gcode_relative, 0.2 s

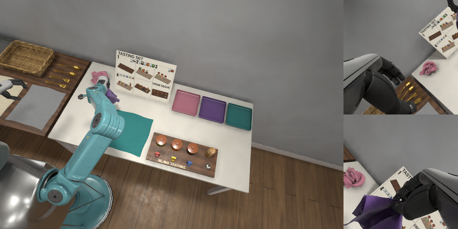R 611 -181 1117, 28 1 -96, 95 13 28, 0, tips 17 44 122, 22 56 125, 4 51 123. L 463 228 1131, 31 -17 -94, -91 23 -34, 50, tips 15 -14 125, 21 -79 125, 4 -79 126. Base. Camera 36 -581 2051, 46 0 -89, 18 -98 10

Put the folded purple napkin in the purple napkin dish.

T1 G91 G1 X4.6 Y-10.7 Z7.2 A0.9 B0.9 C-4.3 S0.0
T2 G91 G1 X0.0 Y0.0 Z0.0 A0.0 B0.0 C0.0 S50.0
